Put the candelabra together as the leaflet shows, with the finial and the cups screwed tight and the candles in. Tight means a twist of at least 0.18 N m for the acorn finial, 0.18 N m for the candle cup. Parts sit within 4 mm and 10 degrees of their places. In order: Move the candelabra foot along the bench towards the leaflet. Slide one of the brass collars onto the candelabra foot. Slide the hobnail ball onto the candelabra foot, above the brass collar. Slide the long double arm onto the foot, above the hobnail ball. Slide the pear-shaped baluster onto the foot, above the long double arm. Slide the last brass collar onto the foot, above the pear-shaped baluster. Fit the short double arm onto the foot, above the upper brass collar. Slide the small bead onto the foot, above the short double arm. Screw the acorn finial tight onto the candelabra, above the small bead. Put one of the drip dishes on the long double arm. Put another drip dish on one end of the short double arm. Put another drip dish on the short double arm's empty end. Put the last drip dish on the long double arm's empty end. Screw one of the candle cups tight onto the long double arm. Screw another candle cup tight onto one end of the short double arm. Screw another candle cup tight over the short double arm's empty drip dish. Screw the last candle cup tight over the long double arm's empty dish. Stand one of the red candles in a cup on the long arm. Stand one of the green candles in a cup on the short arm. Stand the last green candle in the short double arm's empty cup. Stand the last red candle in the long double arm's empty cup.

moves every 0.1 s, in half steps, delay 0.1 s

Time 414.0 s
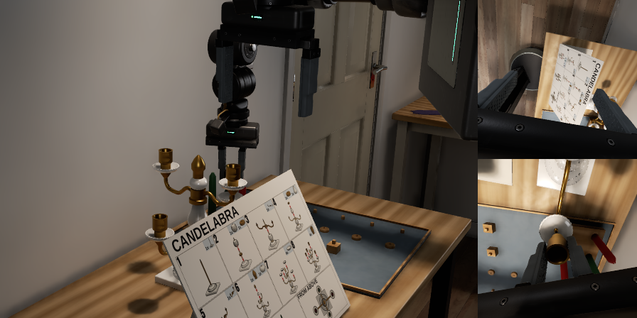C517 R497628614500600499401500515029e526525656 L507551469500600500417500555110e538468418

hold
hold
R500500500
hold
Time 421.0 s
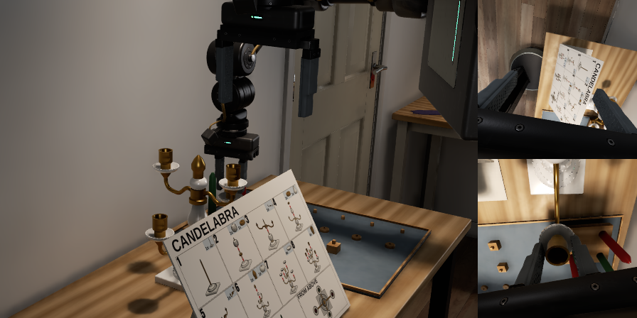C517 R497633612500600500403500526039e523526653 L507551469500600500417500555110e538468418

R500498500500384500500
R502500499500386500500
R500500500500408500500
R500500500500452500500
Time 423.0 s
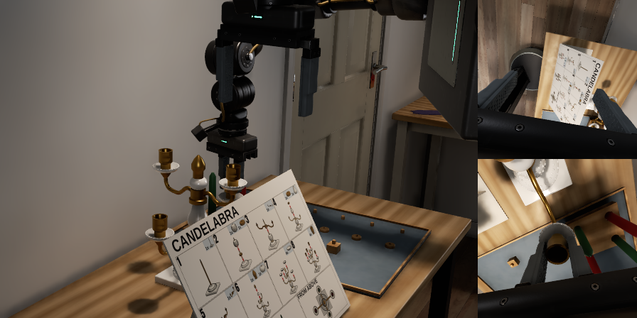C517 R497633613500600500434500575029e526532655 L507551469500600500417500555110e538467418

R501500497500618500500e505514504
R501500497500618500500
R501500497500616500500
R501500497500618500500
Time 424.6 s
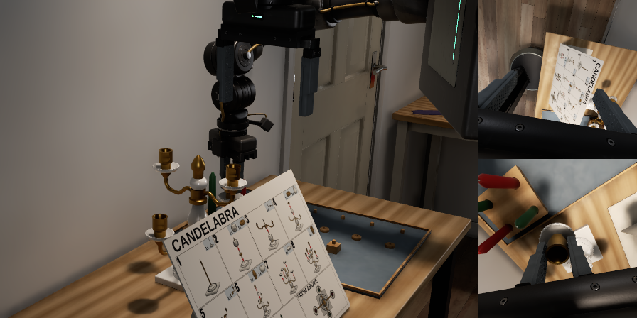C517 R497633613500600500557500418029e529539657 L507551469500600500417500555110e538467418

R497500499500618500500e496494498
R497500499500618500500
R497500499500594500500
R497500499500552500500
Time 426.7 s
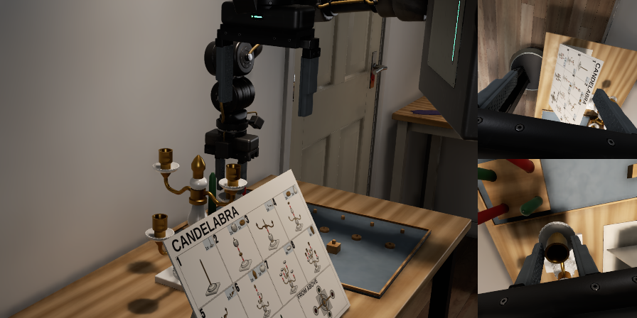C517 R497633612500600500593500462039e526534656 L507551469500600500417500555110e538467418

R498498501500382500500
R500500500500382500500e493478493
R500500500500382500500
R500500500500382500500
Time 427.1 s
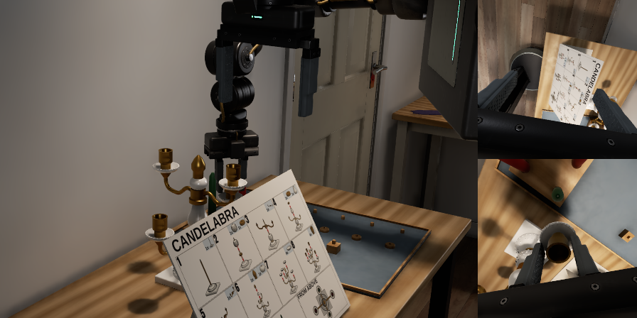C517 R497633612500600500591500541039e525531655 L507551469500600500417501555110e538467418

R500500500500382500500e489476488
R500500500500384500500
R500498500500384500500e500492500
R500498500500384500500
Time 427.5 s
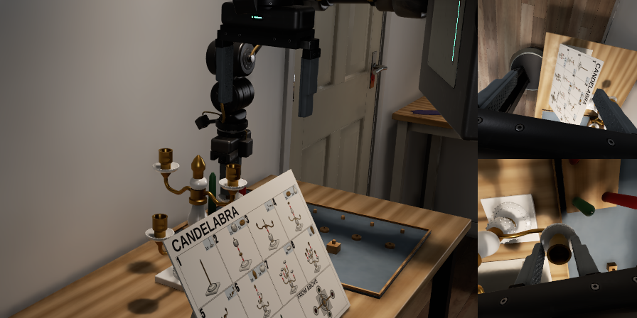C517 R496633612500600500533500595039e523526652 L507551469500600500417500555110e538468418

R501502502500384500500e501506502
R501500502500382500500
R501500502500382500500e501502502
R500498500498382501500e502500503
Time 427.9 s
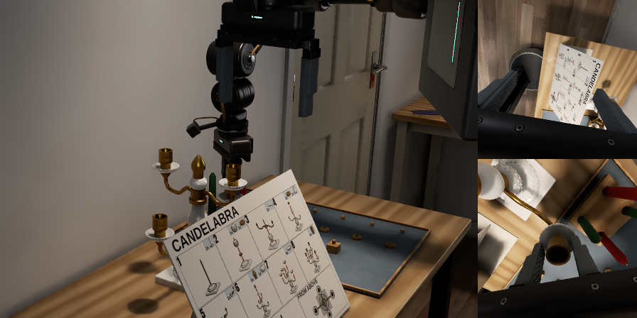C517 R497633613500600500454500589039e523526652 L507551469500600500417500555110e538468418

R500502500500382500500
R500500500500382500500e500504500
R500498500500382500500
R501500502500382500500e503506505
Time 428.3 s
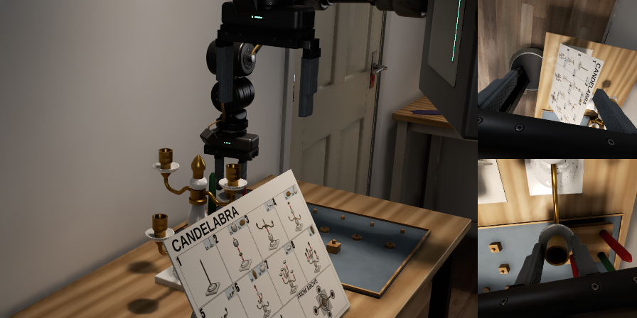C517 R496633612500600500404500529039e523526652 L507551469500600500417501555110e538467418

R498498501500382500500
R500500500500384500500
R499498498500408500500
R502500499500450500500
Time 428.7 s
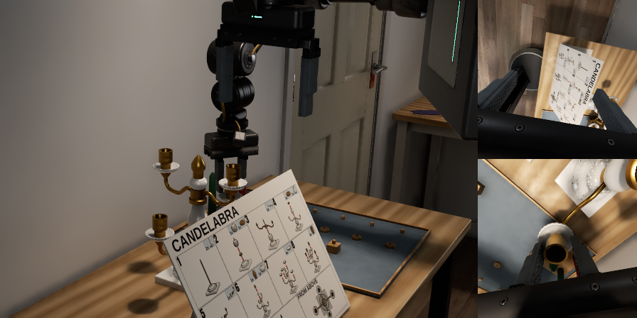C517 R496633613500600500413500451039e523525652 L507551469500600500417500555110e538468418

hold
hold
R500500500500500500479
hold
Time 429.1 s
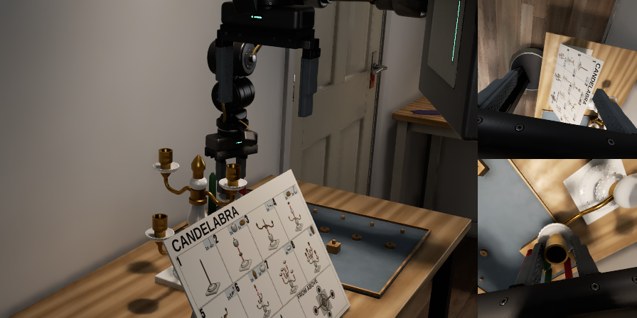C517 R496633612500600500420500440039e523524652 L507551469500600500417500555110e538468418

hold
hold
R499500498500526500500
R499500498500568500500
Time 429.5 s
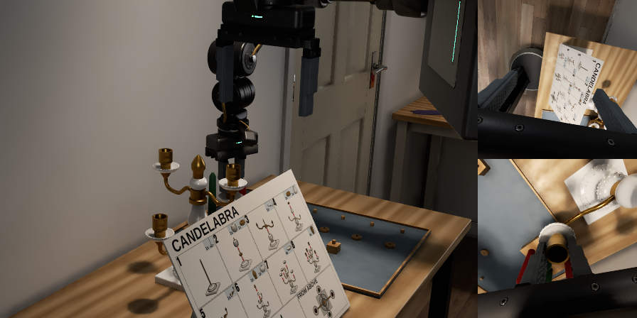C517 R497633613500600500420500440029e523524652 L507551469500600500417500555110e538468418

R499500498500604500500
R499500498500618500500
R498500497500620500500
R498500497500620500500
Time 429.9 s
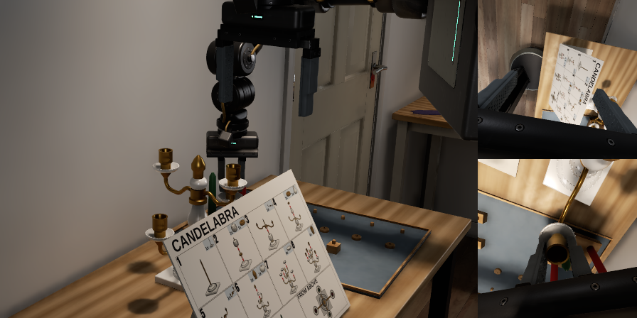C517 R497633613500600500400500504029e524528653 L507551469500600500417500555110e538468418

R498500497498620501500
R498500497498620501500
R499500498500620500500
R499500498500618500500e505514504
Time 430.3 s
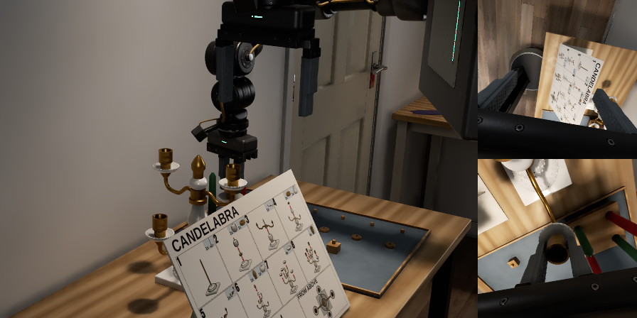C517 R497633613500600500434500575029e526532655 L507551469500600500417500555110e538468418

R499500498500618500500
R498500497500620500500
R498500497500620500500
R498500497500620500500
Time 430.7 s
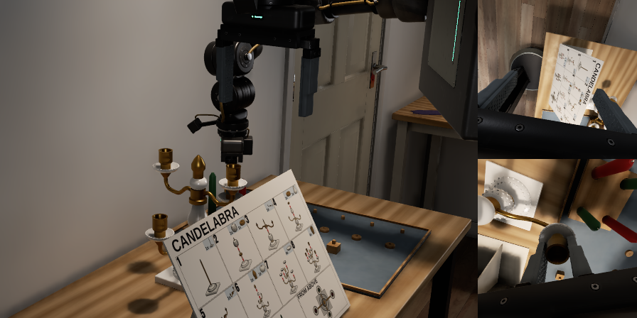C517 R497633613500600500509500600029e527536656 L507551469500600500417500555110e538467418

R499500498500618500500
R499500498500618500500
R499500498500620500500e500500500
R499500498500620500500
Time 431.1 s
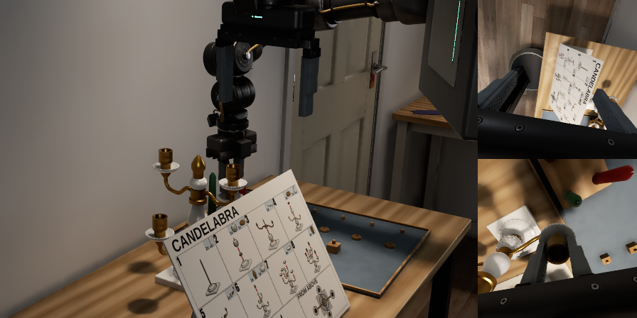C517 R497633613500600500579500562029e529540657 L507551469500600500417500555110e538467418

R499500498500618500500e499500498
R499500498500618500500e499500498
R499500498500618500500e495492496
R499500498500618500500
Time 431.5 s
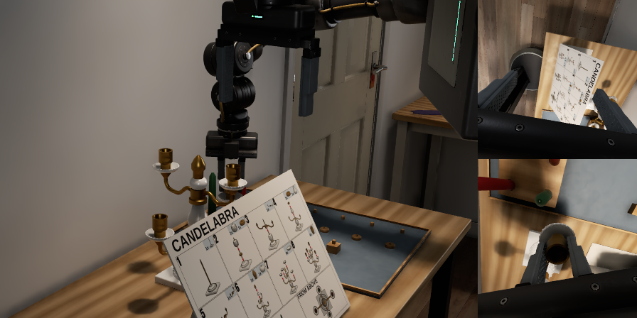C517 R497633613500600500599500486029e529540657 L507551469500600500417500555110e538467418

R499500498500618500500e499500498
R499500498500620500500
R499500498500620500500e499502498
R499500498500618500500e496494498
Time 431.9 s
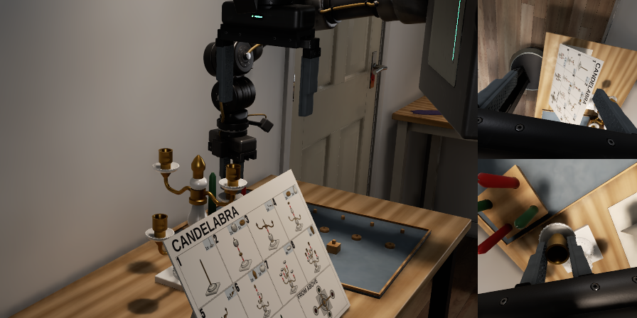C517 R497633613500600500558500418029e529540657 L507551469500600500417500555110e538467418

R499500498500618500500
R501500497500618500500e502508499
R501500497500594500500
R501500497500552500500
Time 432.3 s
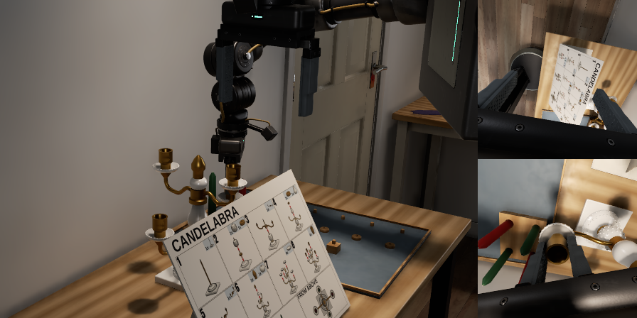C517 R497633613500600500481500402029e529540657 L507551469500600500417500555110e538467418

hold
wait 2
R501500497500500500514
R501500497500500500510
hold
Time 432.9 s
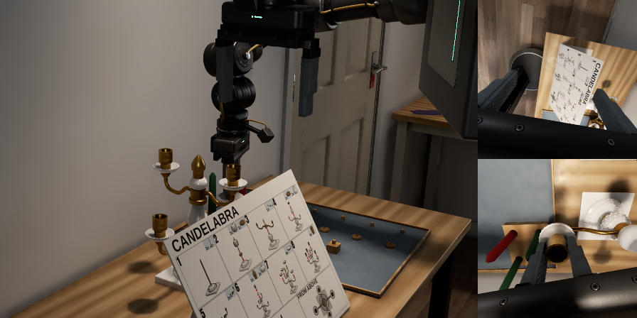C517 R497633613500600500468500405029e529541658 L507551469500600500417501555110e538467418

hold
R500500500500492500500
R501500502500454500500
R499500503500414500500
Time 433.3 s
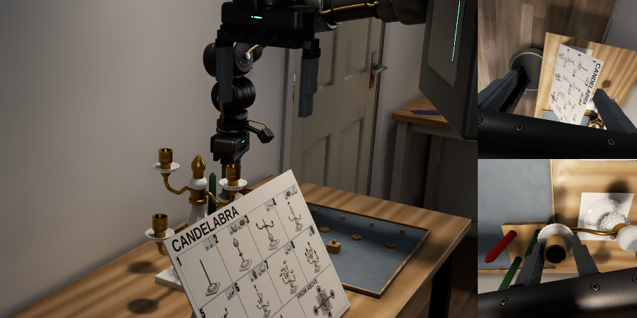C517 R497634612500600500470500405039e529541657 L507551469500600500417500555110e538467417

R500498500500390500500e493482497
R499500498500382500500
R500500500500382500500e492480496
R500500500500382500500
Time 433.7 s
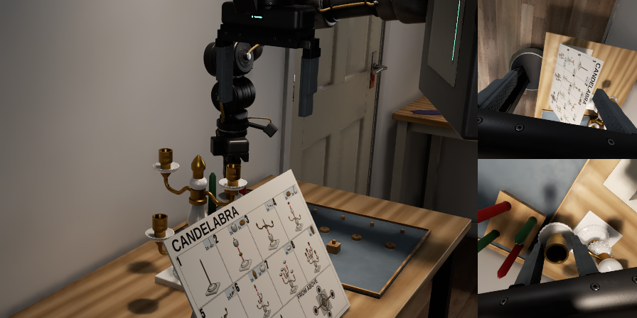C517 R497633612500600500536500407039e528538657 L507551469500600500417500555110e538467418

R500498500500384500500
R500498500500382500500e490476492
R500500500500382500500
R500498500500382500500
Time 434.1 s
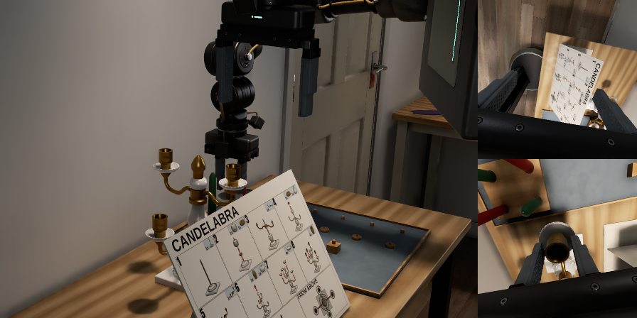C517 R497633612500600500592500461039e527535656 L507551469500600500417500555110e538467418

R500500500500382500500
R500500500500382500500e493480493
R501500502500384500500
R501500502500382500500e492474491
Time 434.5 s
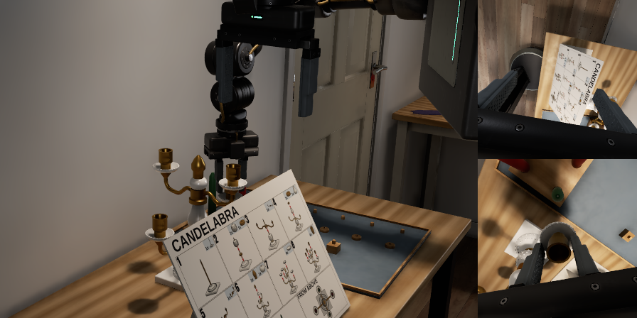C517 R497634612500600500591500541039e525531655 L507551469500600500417500555110e538467418

R500500500500384500500
R501500497500382500500
R501498497498384501500e500494500
R500498500498384501500
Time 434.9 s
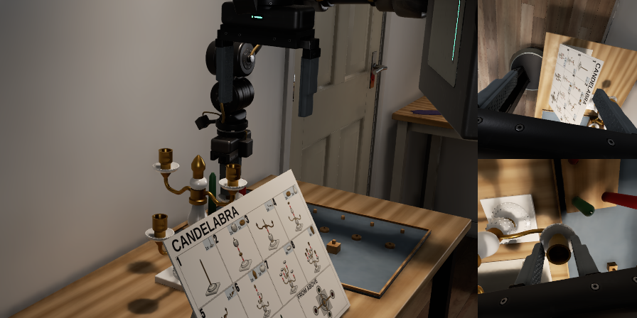C517 R497634612500600500533500594039e523526652 L507551469500600500417500555110e538467418

R501500502500384500500e501504502
R499500503500382500500
R501500502500384500500e502506503
R497498499500382500500
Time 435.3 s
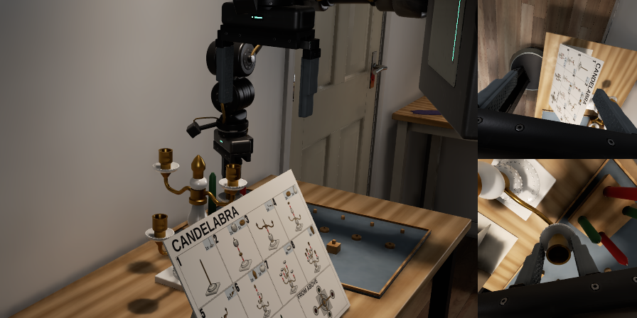C517 R497634613500600500455500589039e523526652 L507551469500600500417500555110e538468417

R502502499500382500500e499502498
R499500498500382500500e500502500
R502500499500382500500
R500500500500382500500e501506502
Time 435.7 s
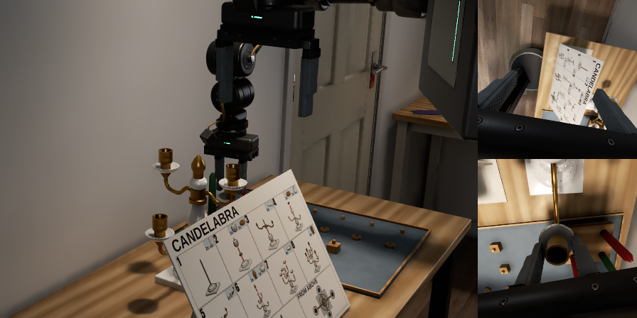C517 R497634612500600500404500529039e523526652 L507551469500600500417500555110e538468418

R500500500500384500500
R501502502500390500500
R500498500500426500500
hold
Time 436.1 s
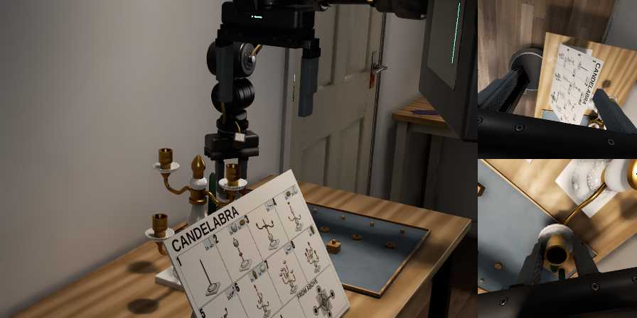C517 R497634612500600500412500452039e523526652 L507551469500600500417500555110e539468418

hold
R500500500500500500479
hold
hold
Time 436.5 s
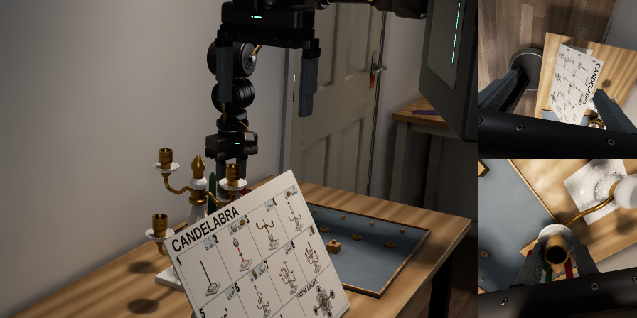C517 R497634612500600500420500440039e523525652 L507551469500600500417500555110e539468418

hold
R497500499500508500500
R497500499500546500500
R497500499500588500500
